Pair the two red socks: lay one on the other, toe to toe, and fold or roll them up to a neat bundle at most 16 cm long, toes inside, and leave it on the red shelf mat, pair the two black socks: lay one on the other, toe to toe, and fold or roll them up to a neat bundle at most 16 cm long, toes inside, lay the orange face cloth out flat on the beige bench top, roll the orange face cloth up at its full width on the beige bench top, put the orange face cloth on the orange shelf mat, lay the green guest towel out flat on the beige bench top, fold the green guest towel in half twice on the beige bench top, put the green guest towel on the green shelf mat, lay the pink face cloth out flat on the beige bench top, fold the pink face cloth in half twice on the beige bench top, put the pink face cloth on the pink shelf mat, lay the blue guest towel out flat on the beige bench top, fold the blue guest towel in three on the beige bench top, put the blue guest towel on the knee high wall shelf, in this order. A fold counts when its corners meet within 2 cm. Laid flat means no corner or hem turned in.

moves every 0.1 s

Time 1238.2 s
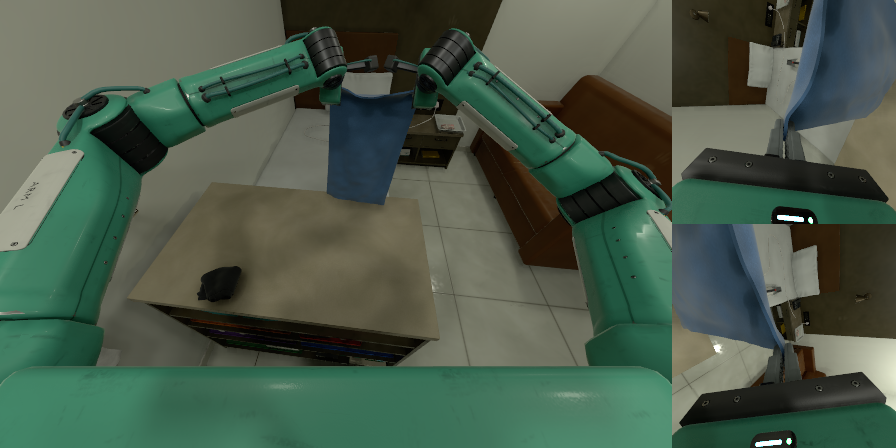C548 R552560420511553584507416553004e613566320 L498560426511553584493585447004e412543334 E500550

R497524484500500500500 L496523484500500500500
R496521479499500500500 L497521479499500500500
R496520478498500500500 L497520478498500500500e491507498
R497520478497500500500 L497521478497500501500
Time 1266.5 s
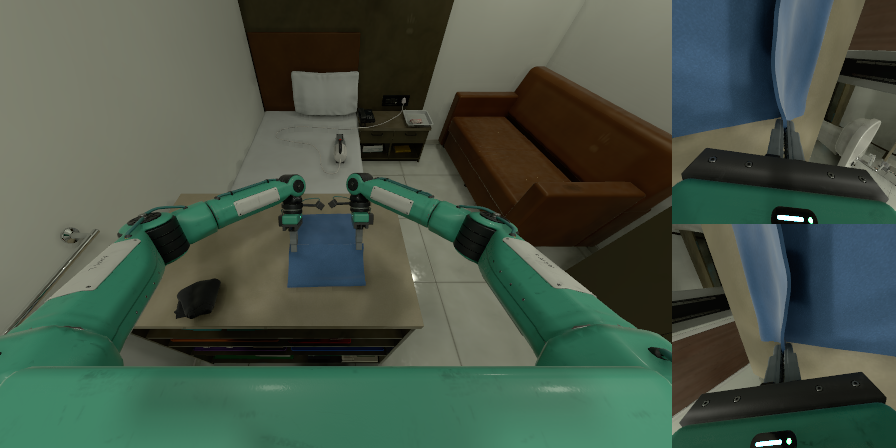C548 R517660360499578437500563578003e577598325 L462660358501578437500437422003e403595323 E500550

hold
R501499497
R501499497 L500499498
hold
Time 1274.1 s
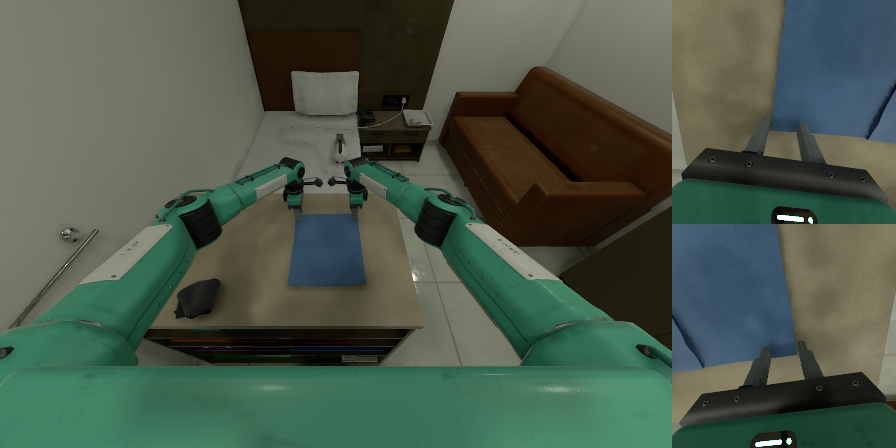C548 R516670408500600493500507600040e555590330 L460670407500600493500493400041e420590329 E500550

R501504498
hold
hold
hold
hold
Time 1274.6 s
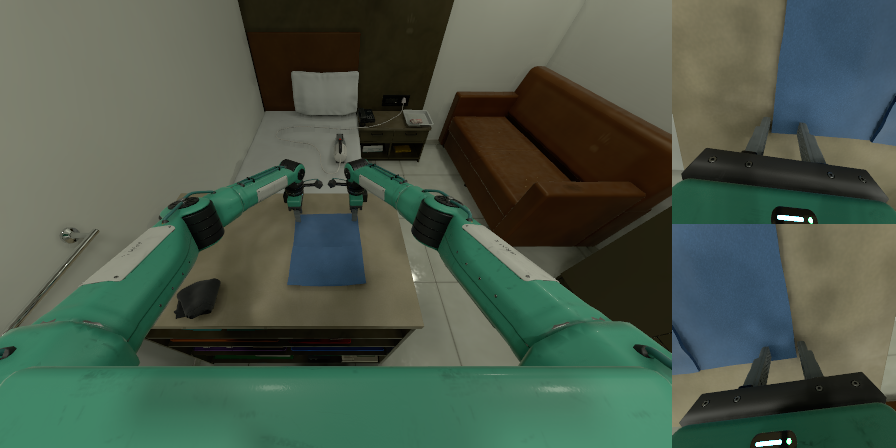C548 R516672408500600493500507600040e554590330 L459671407500600493500493400041e420590329 E500550

hold
hold
L501498498
hold
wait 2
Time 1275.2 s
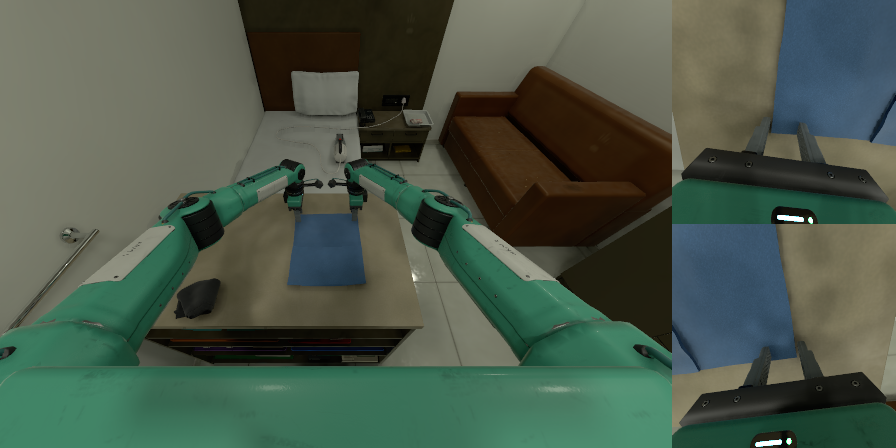C548 R516672408500600493500507600040e554590330 L460671407500600493500493400041e420590329 E500550

R500501498 L500501498
R500503498 L500502498
R501503497 L500503498
R501502497500500500497 L500502499500500500496
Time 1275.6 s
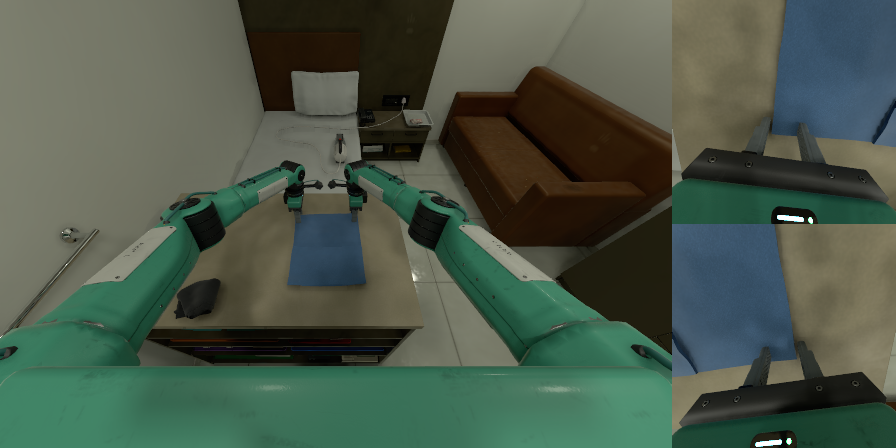C548 R516673408500600493500507600040e552590330 L459673407500600493500493400040e421591329 E500550

R501501497 L501501498
R501501496500500500494 L501500497499500500495
R501501495499500500500 L500500497
R501501495499500500497 L500500497499500500497
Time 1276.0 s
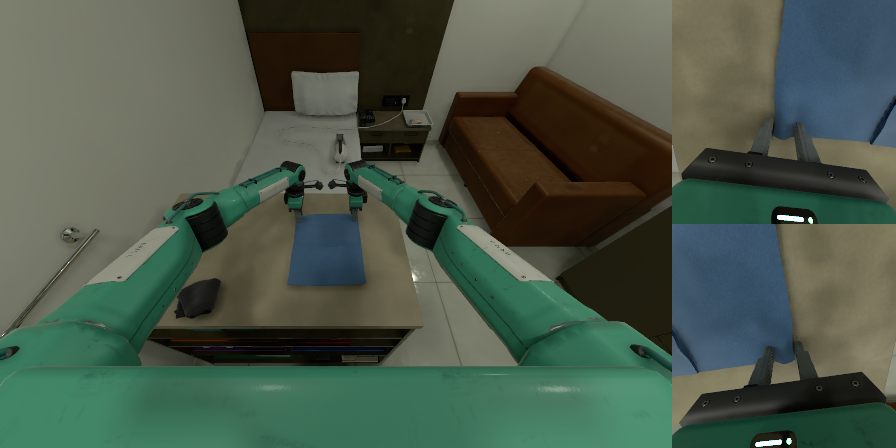C548 R516673408500600492500508600029e550590330 L460673406500600492500492400029e422591329 E500550

hold
R501501495500500500497 L500499497500500500497
R501501494 L500499496
R501501495500500500497 L499500496500500500496
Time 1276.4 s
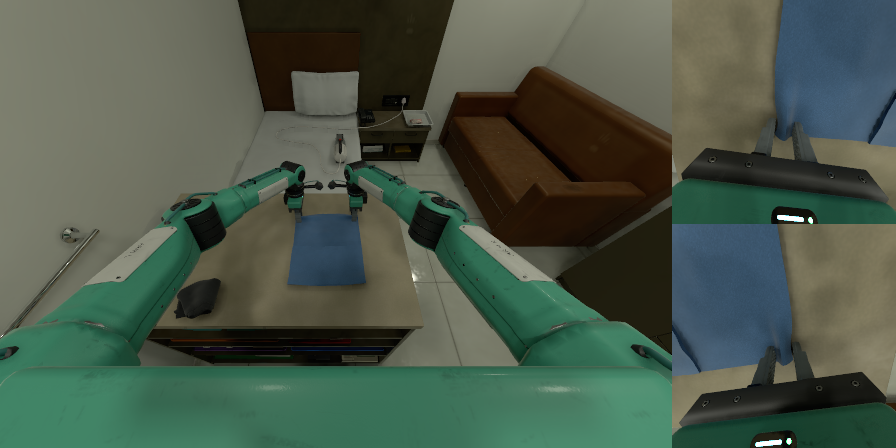C548 R516673407500600492500508600023e552591330 L460673406500600491500491400022e421591329 E500550

R501501495
R501501495500500500496 L500500497500500500497
R501501495
R501501496500500500497 L500499497500500500497
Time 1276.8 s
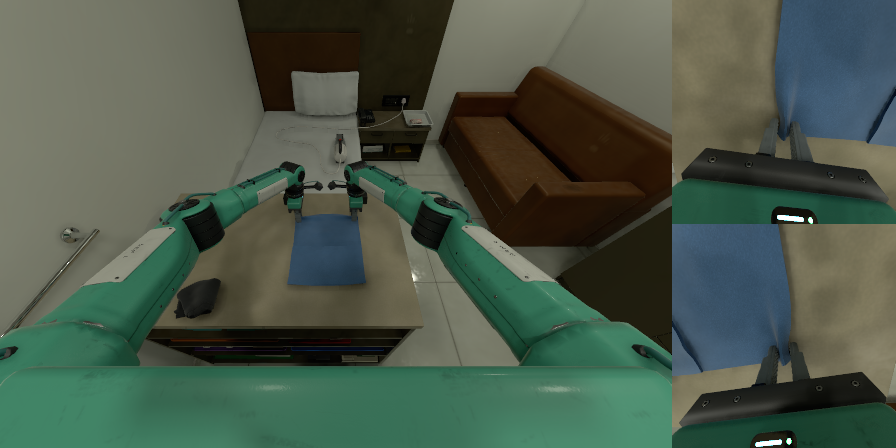C548 R516673407500600491500509600016e554591330 L460673405500600491500491400016e420591329 E500550

R501501495 L500499496
R501501495500500500496 L500500497500500500496
L500500497
R501501496500500500497 L500499497500500500497
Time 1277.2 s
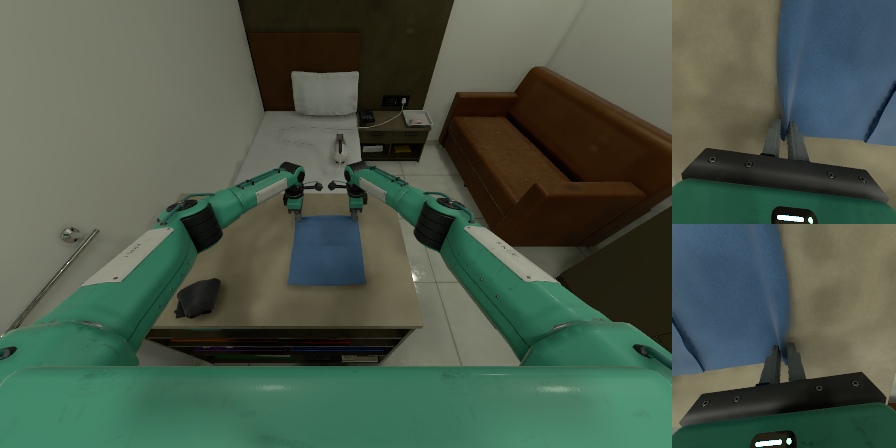C548 R516673406500600491500509600011e555591330 L460673404500600491500491400011e419592329 E500550

L500499497
R501501496500500500497e497498500 L500500497501500500497
R501501495
R501501495500500500503 L501499497500500500503
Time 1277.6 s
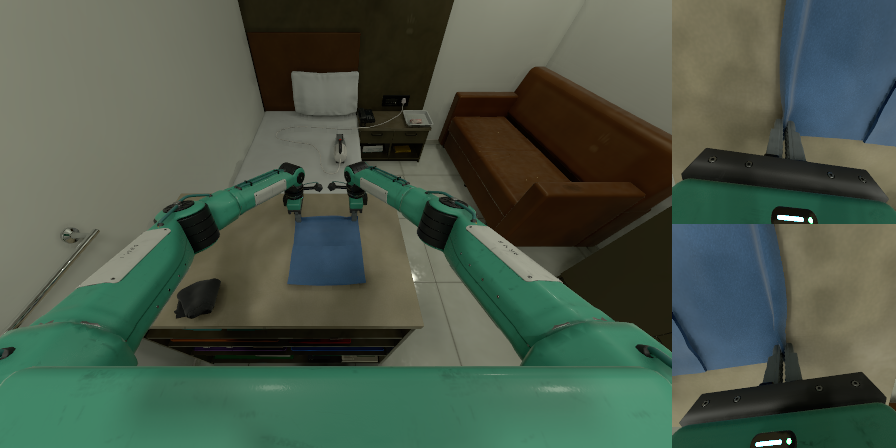C548 R516673405500600492500508600006e557591330 L459673404500600492500492400005e418592328 E500550

L501499497
R501501497500500500497
L500500498500500500497
hold
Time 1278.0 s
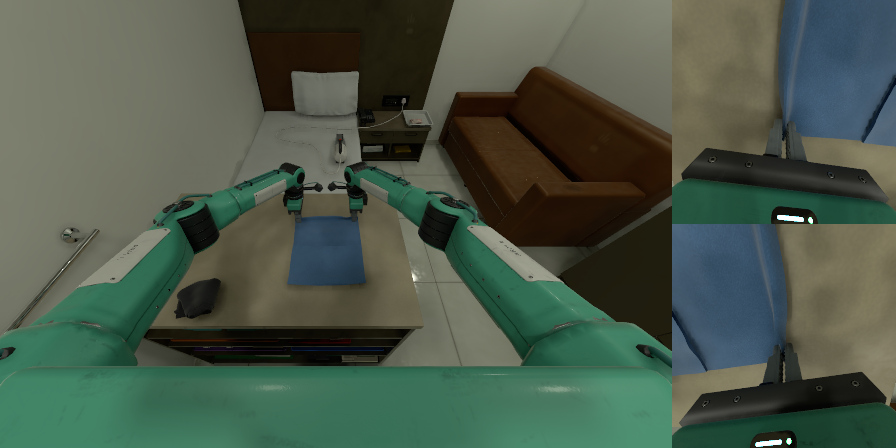C548 R516673405500600492500508600005e558591330 L460673403500600491500491400005e417592328 E500550

hold
hold
L500499499
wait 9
R501497497 L500496499
R501494496 L500493498
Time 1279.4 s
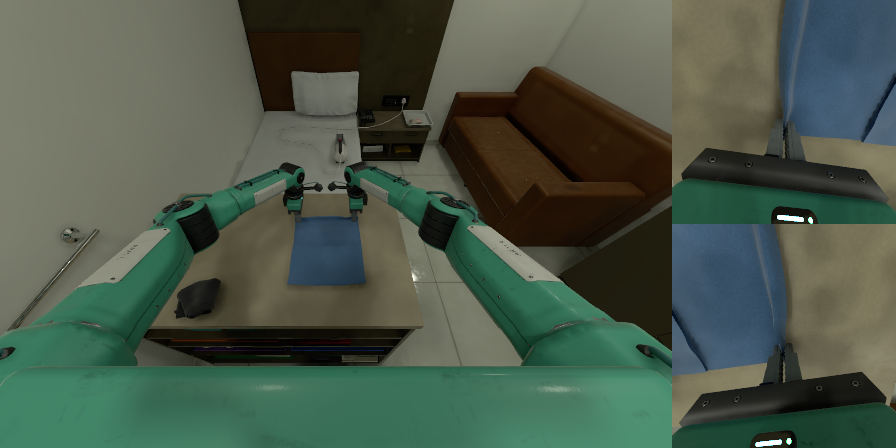C548 R516673405500600491500509600005e558591330 L460672403500600491500491400005e417592328 E500550

R500492496 L501491497
R500490497 L501490497
R500488496 L500488496e499493503
R500486494 L500487494499500500500
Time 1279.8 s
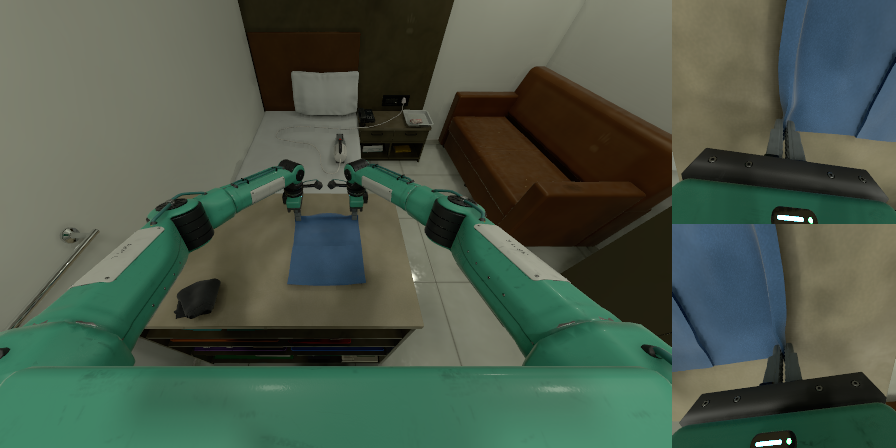C548 R516670404500600491500509600005e562590330 L460669403500600491500491400005e414590328 E500550

R501486493499500500500 L500486493
R502486493 L500486493
R500486493499501500500 L500486494499500500500
R500487494499500500500 L500487494
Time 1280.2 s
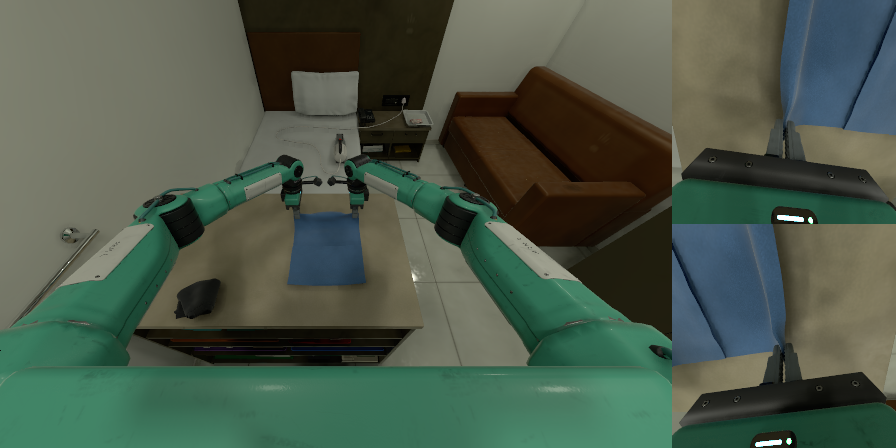C548 R516664402500600491500509600005e567588330 L459664400500600491500491400005e410587328 E500550

R500492496 L500491496
L500496498
hold
hold
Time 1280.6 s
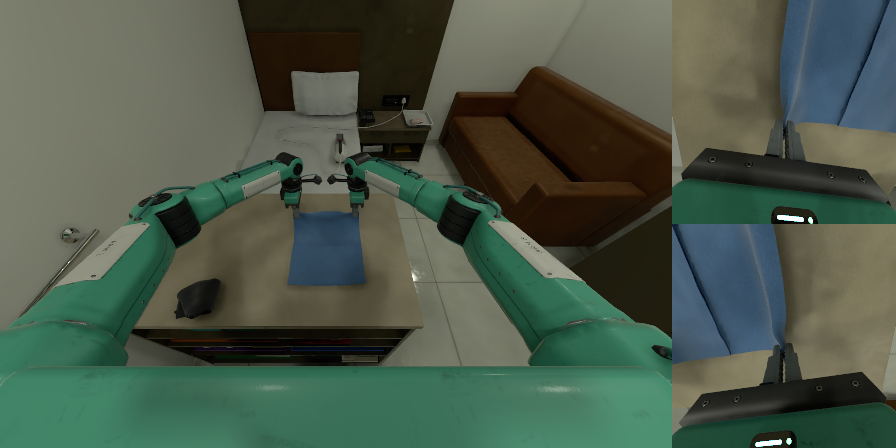C548 R516662401500599490500510599005e568588330 L459661399500599490500490401005e409587328 E500550

R501498498
R501496497 L500497497
R501488492503500500500 L501488491503500500500
R501479485506501500500 L501478485506500500500
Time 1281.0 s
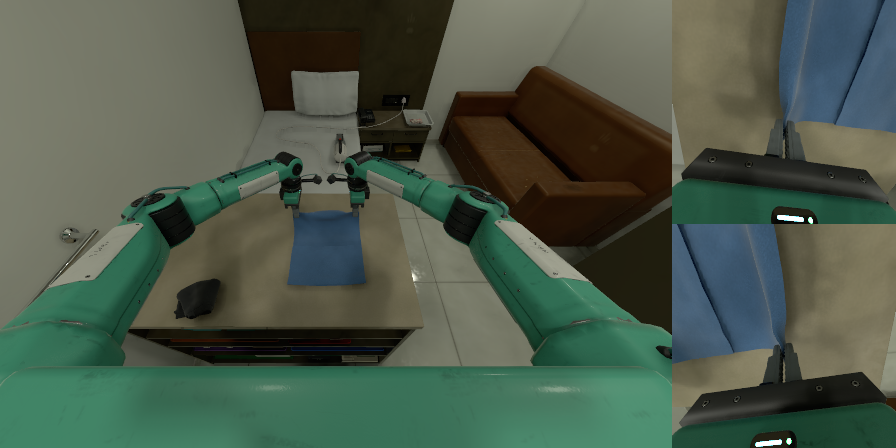C548 R516659398501600493500507600005e571587330 L460658397500600493500493400005e406586327 E500550

R502473481507500500500e533491498 L501473482507500500500
R502474480507500501500e530490497 L502474480507500500500
R502478477508500501500 L502478476508500500500
R502481472510500500500 L501481472510500500500
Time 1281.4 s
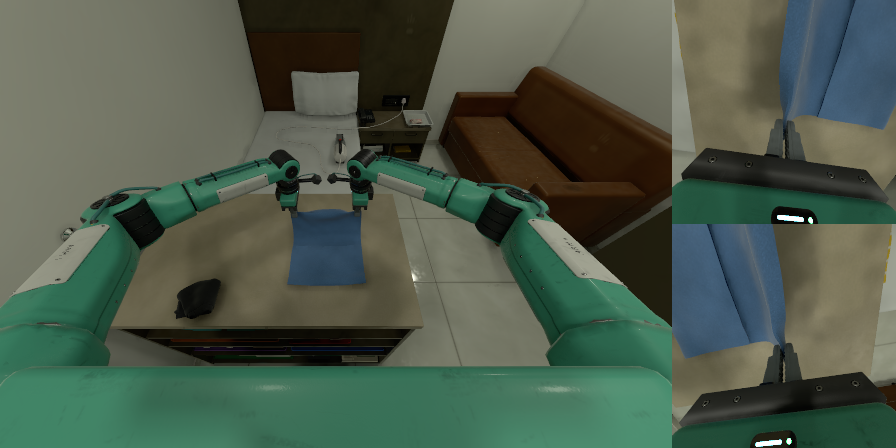C548 R516650391500600503501497600005e587584328 L460649390500600503500503400005e393583324 E500550

R502482469511500500500 L501482470511500500500e472493487
R501482468511500500500 L501483469511500500500e475493488
R502489467512500500500 L502488467512501500500
R502496465513500500500 L501495465513501500500
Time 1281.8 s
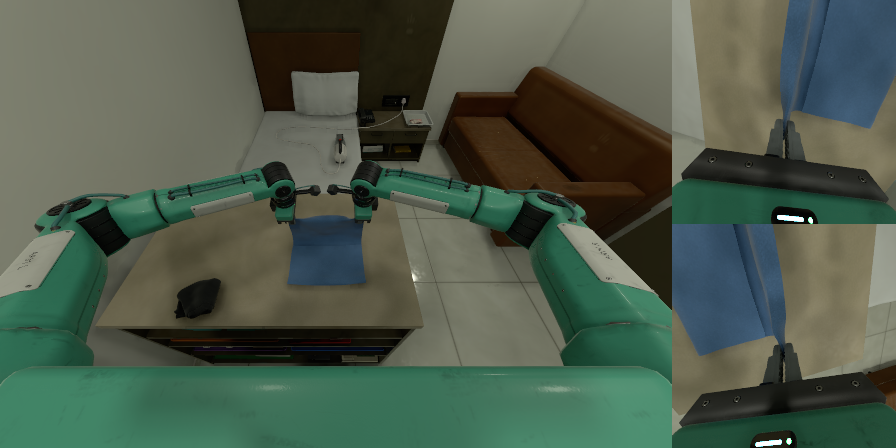C548 R517643376500597523501477597005e600583324 L461642375500597523499523403005e381580318 E500550

R502498465514500500500 L501497465514500500500
R501498466514500500500 L501499466513500500500
R501503470512500500500 L501504470512500500500
R501508475510500500500 L501508476511500500500
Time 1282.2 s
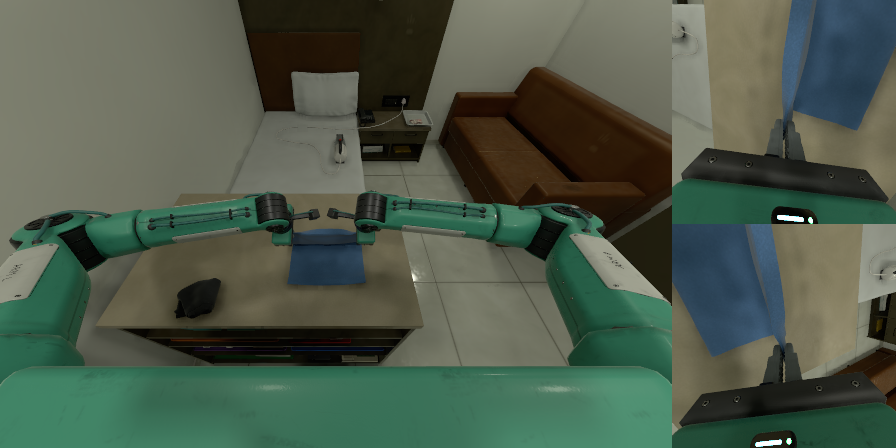C548 R517643364500592540501460592005e607586319 L461643363500592540500540408005e373583311 E500550

R501510477510500499500 L501510478510500500500
R500510477510500499500e503509494 L501510478510500500500
R501510477510500500500e503510494 L501510476510500500500
R501510477510500500500 L501511476510500500500
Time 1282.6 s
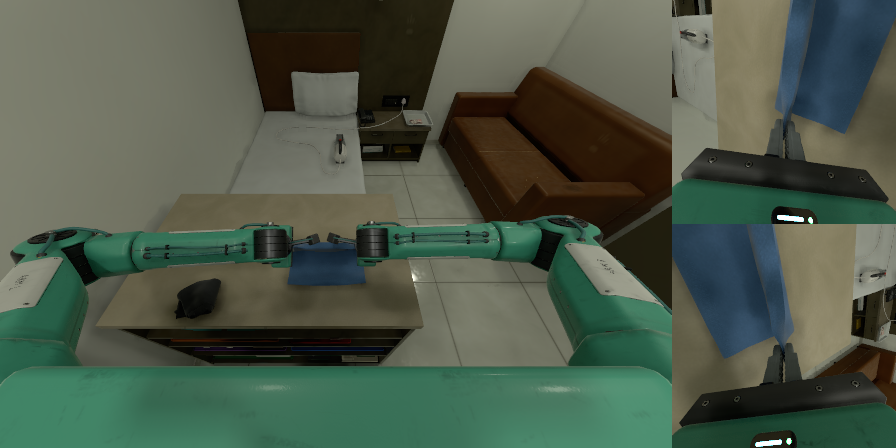C548 R518648353500584554500446584005e609590316 L461648352501584555500555416005e371588306 E500550

R501514479510500500500 L501515479509500501500e500514492
R501519481509500500500 L501518482509500500500e501514492
R501522482508500500500 L501521482509500500500
R501520484508500500500 L500520482508500500500
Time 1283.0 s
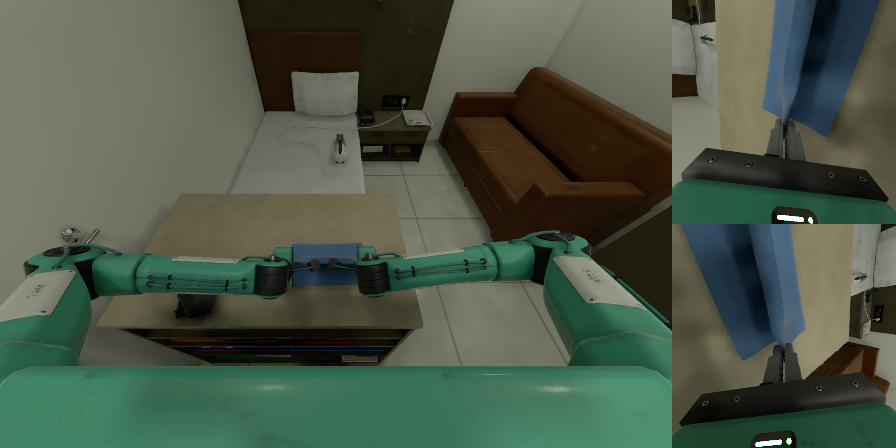C548 R518657345500576565500435576005e609598312 L461656344501576565500565424005e370596302 E500550

R500511490 L501511488
R500504495
L500500499
hold
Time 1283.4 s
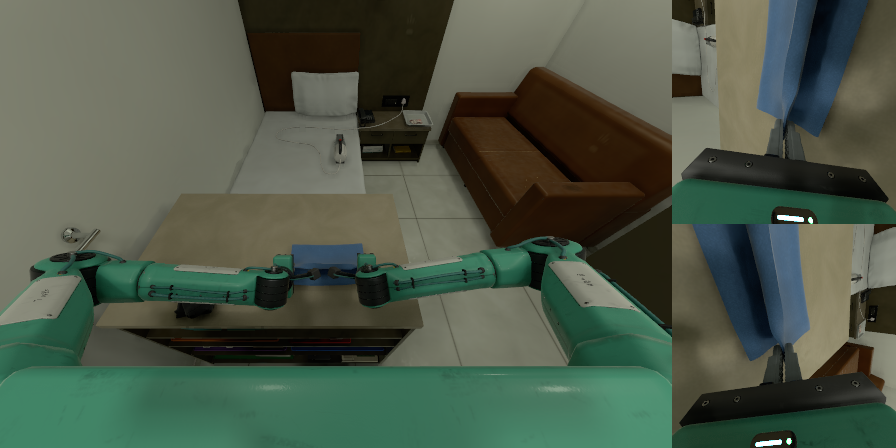C548 R518659344500575567500433575005e609601311 L462658342501575567500567425005e371599301 E500550

R500499500501500500500
hold
hold
hold
R500503497501500500500 L500504498502500500500
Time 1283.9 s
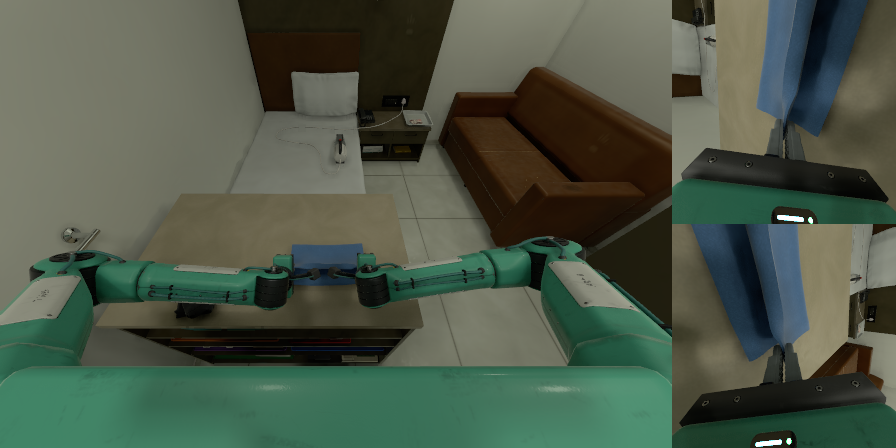C548 R518659344500574567500433574005e609601311 L462658342501575566500566425005e371599301 E500550

R500508495502500500500 L500508496503500500500
R500510494503500500500 L500509496503500500500
R500510494503500500500 L500509496502500500500
R500509495503500500500 L500510496502500500500
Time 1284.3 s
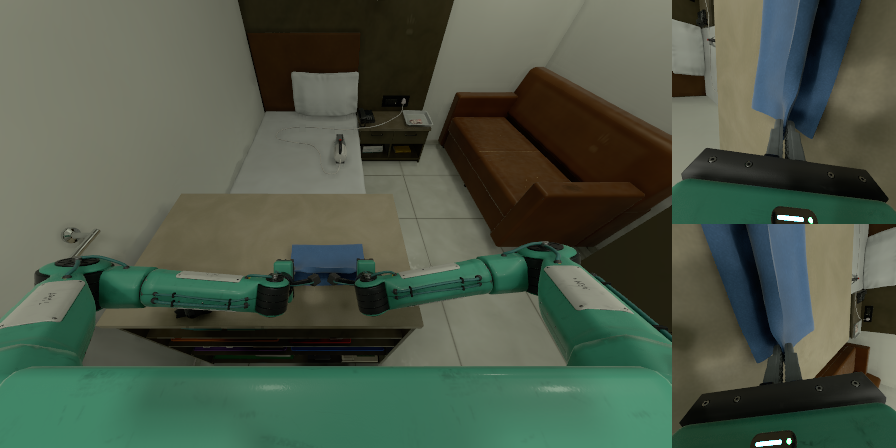C548 R518663342500572569500431572005e608604309 L461662341501572569500569428005e371601299 E500550

R500509496 L501509496503500500500
R500508496502500500500 L501508496503500500500
R500507496503500500500 L501507497503500500500
R500505497 L500505498
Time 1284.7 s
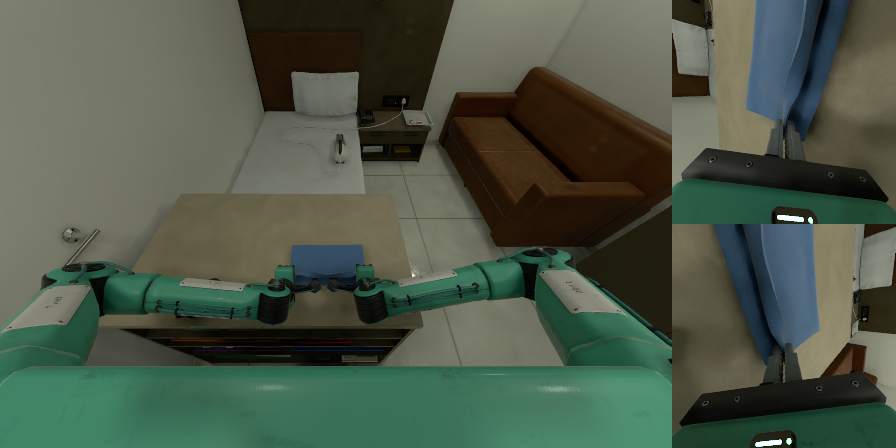C548 R518666341500570571500429570005e607607308 L462666340501570571500571430005e372604298 E500550

hold
hold
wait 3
R500499500
hold
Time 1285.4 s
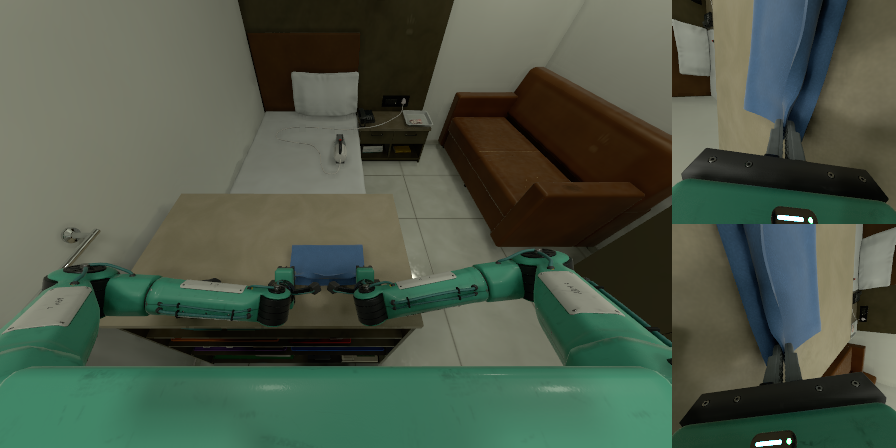C548 R518667340500569572500428569005e607607308 L461667340501570572500572430005e372605297 E500550

hold
hold
R500498500500500500514 L500498501500500500514
R500497501500500500509 L500497501500500500509
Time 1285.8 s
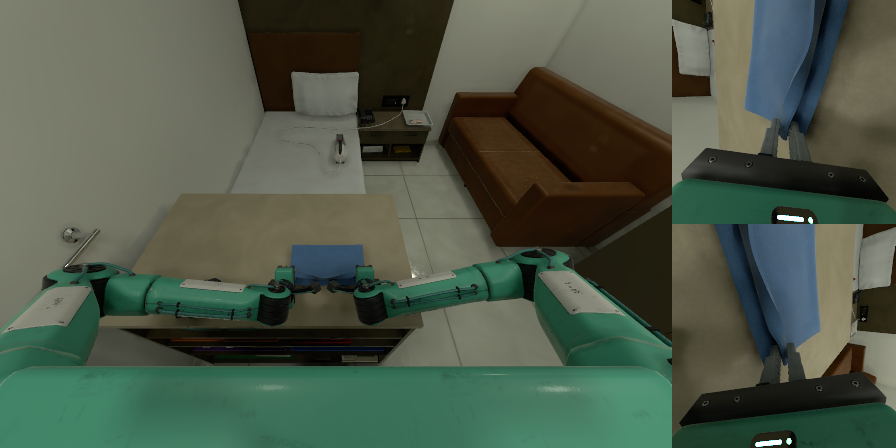C548 R517667341501570572500428570015e607607308 L461667340501570572500572430019e372604297 E500550

R500497502 L500497501
R501497501500500500507 L500497501500500500506
R501497501 L500497502
R500497500 L500497501
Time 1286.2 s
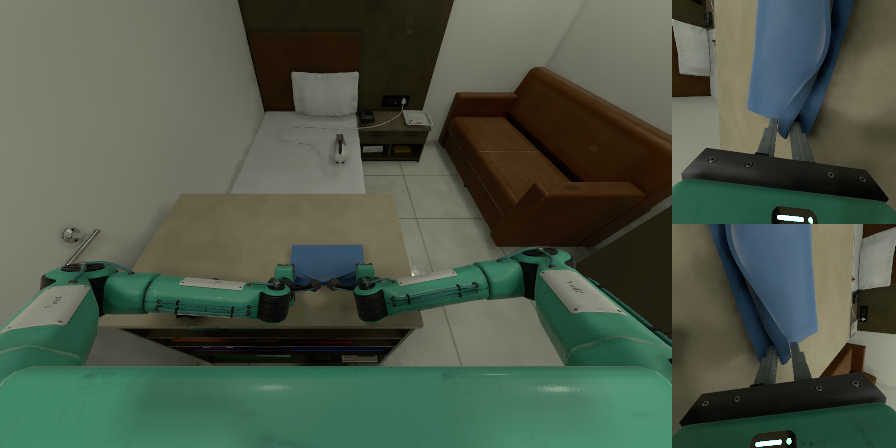C548 R518666342501570572500428570021e607606308 L461666341501570572500572430020e371604298 E500550

R500497496e499497503 L500497496e501498503
R500496492 L500496491
R500496490 L500496489
R500496489501500500505 L500496489500500500503
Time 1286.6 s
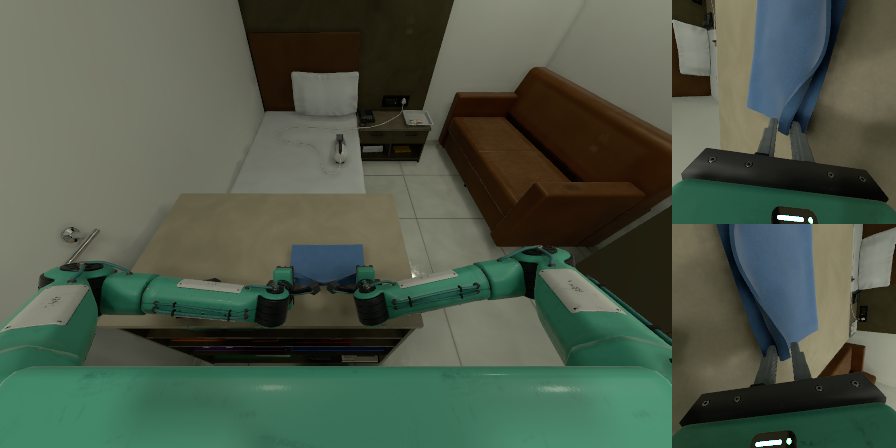C548 R517665339500570572500428570021e607606308 L461664338501570572500572430020e371603298 E500550

R500496488 L501496488
R501497488500500500500 L500497488
R500497487 L500497487
R500496487499500500500 L500496488500500501505
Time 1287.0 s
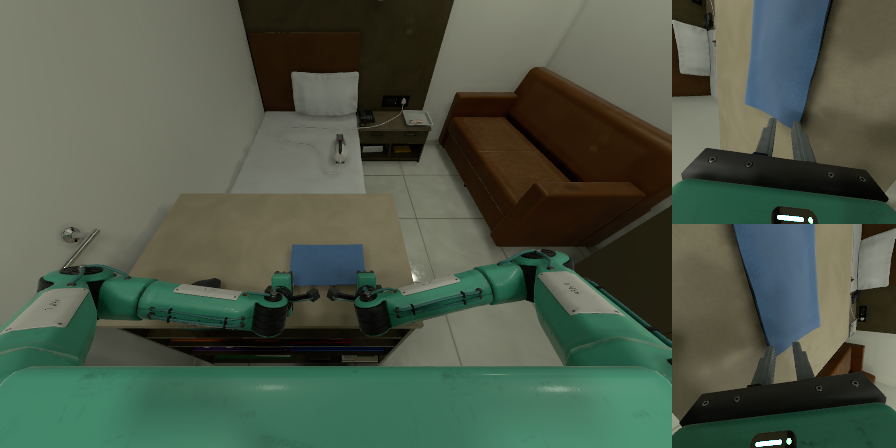C548 R517664334500569572500428569026e607607307 L461663334501570572500572430023e371604296 E500550

R500493492494500500500 L500493493495500501500
R500489497489500500507 L500489498489500500504
R501487500487500500500 L500487501486499500500
R501487500486500500507e504484508 L501486501486500500504e499482512
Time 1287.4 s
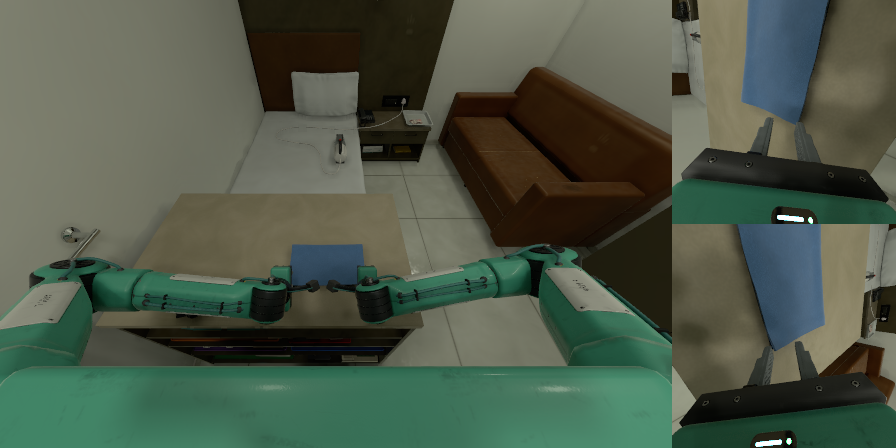C548 R518659332500580560500440580036e609605309 L461659332500580560500560420036e370601298 E500550

R500486500486500500500e503483509 L501486500486500500500
R500486499486500500504 L500486501486500500504
R500487499486500500500 L501487501486500500500
R500487500487500500500 L501487501487500500500
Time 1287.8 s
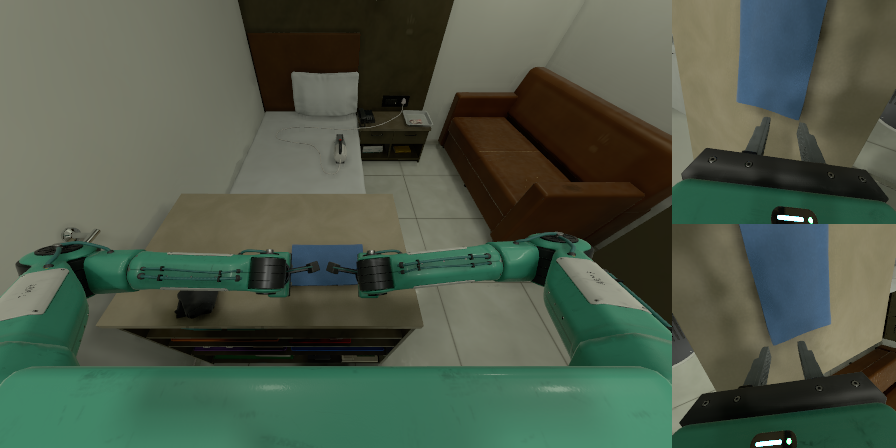C548 R517654333500591542500458591040e610598312 L461654333500591542500542409040e369594303 E500550

R500492499492500500500 L501492500492500500500
hold
R500499499
hold
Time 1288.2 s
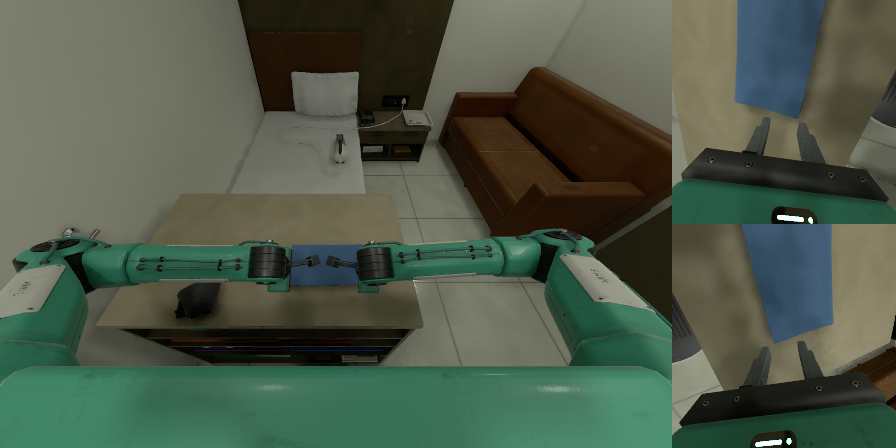C548 R517652332500593538500462593040e610597313 L461652333500593537500537407040e370592304 E500550

L500499499
hold
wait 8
R499508514497500500500 L502507513498500500500
R498516530495500500500 L503516528495500500500
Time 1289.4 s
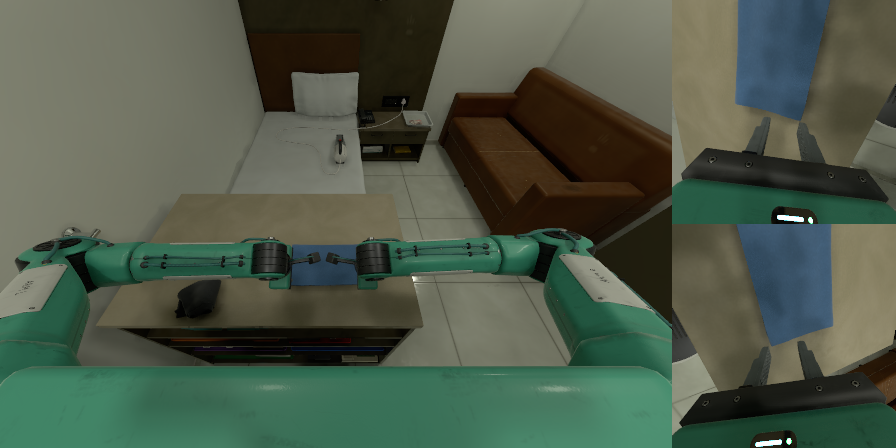C548 R517655337501594535500465594040e610597313 L462655337500593535500535407040e370592305 E500550

R497520537494500500500 L503520535494500500500
R497520535494500500500 L502520533494500500500
R499522528495500500500 L502521526495500500500
R500522520496500501500 L501522519496500500500
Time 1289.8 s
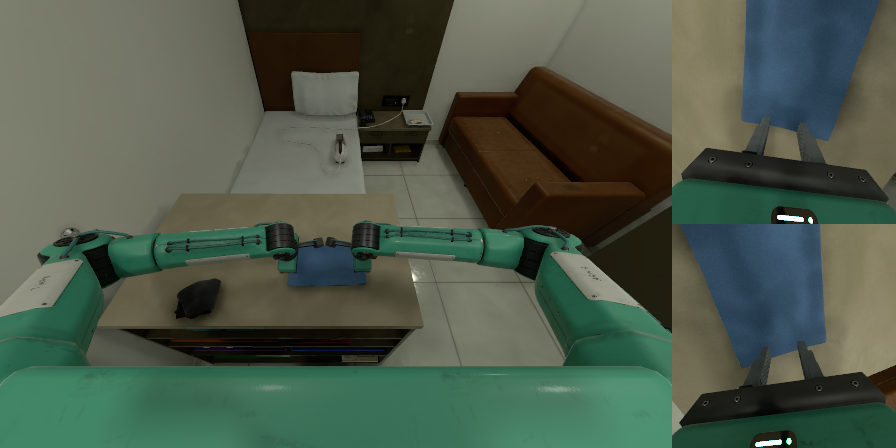C548 R516665351501596527500473596040e606597314 L463664350500596527499527404040e375594308 E500550

R500517509 L501517510
R501510502 L500510503
R500506499 L500507499e501501501
R500506499e497500502 L500506498
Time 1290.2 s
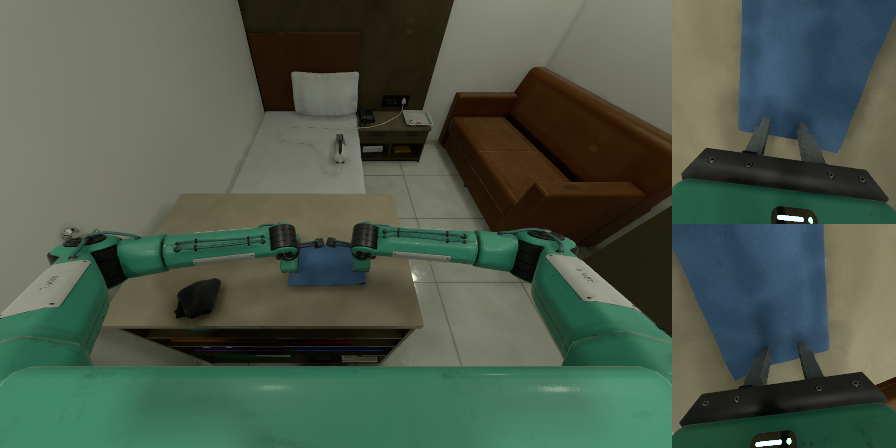C548 R516669353500597526500474597040e604599314 L463669352500597526500526403040e377595309 E500550

L500504499
hold
hold
hold
R500501487 L500501486
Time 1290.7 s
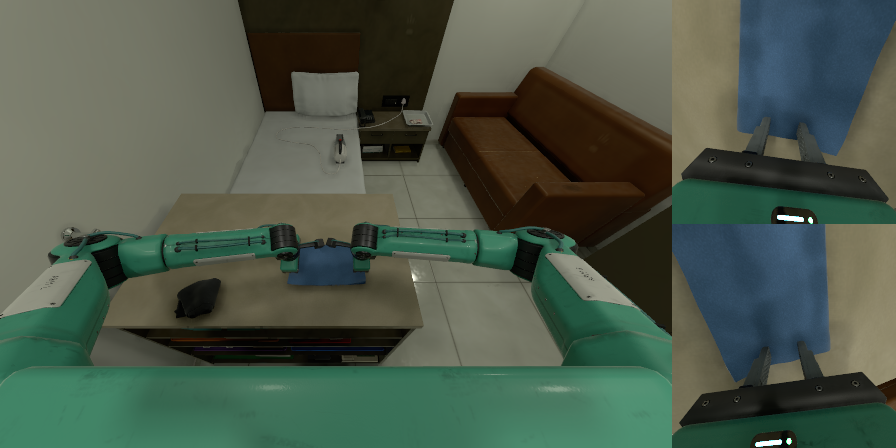C548 R516670352500597526500474597040e604599315 L463670352500597526500526403040e377595309 E500550

R500501474 L500501474
R500501467 L500500468
R500501466 L500500467
R500501467 L500501468
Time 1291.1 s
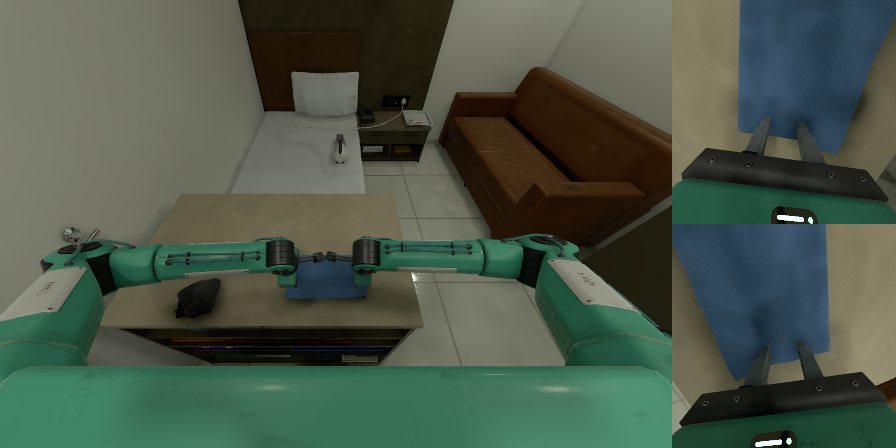C548 R516669340500596526500474596040e606601312 L463669339500596526500526404040e374597305 E500550

R501501468 L500501469
R501501468 L500501469
R501501468 L500501469
R501502467 L500500469e496503494
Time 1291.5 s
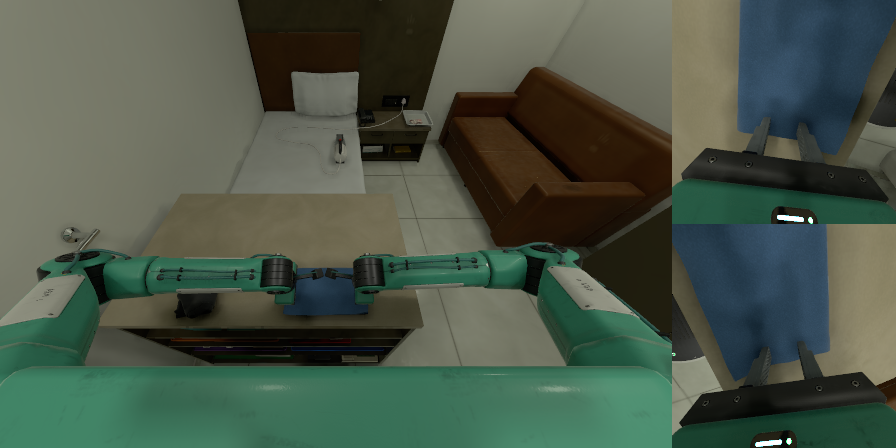C548 R516669327500597526500474597040e608604309 L463669327500596526500526404040e372600302 E500550

R501502467 L500500469e497503494
R500502468 L500500469e497505493
R500502470 L500500472e498507493
R500501480 L500501482e498505496
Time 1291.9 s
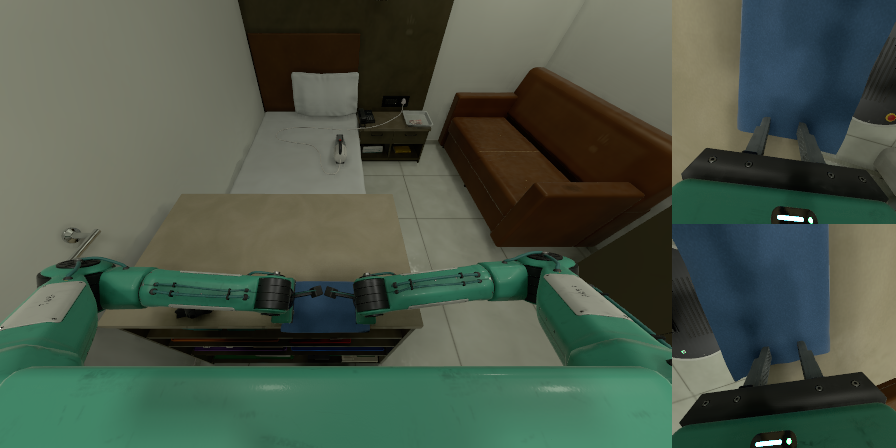C548 R516670316500596526500474596039e608608306 L463670316500596526500526404040e371602299 E500550

L500501492
hold
hold
hold
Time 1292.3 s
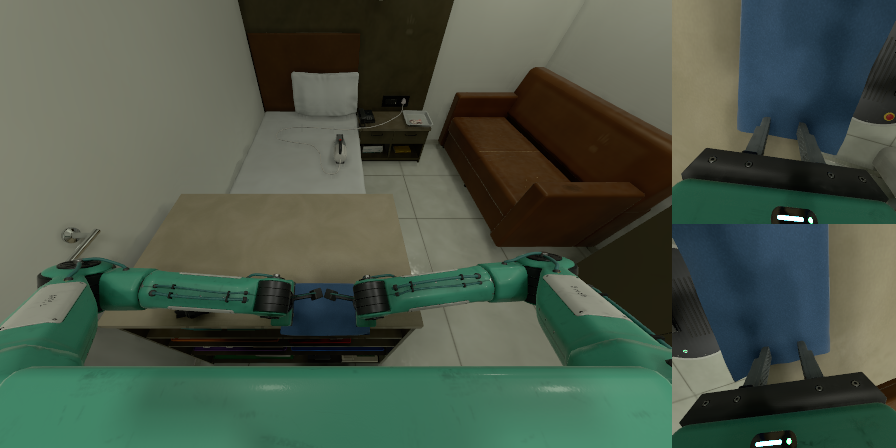C548 R516670314500597526500474597040e608608306 L463670315500597526499526403040e371602299 E500550

R501490497502500500511 L500489497502500500510
R501481495504500499521e498494506 L500480495504500500520
R500482488507500499500 L500482487507500500500
R500488480510500500509 L500489479509500500510
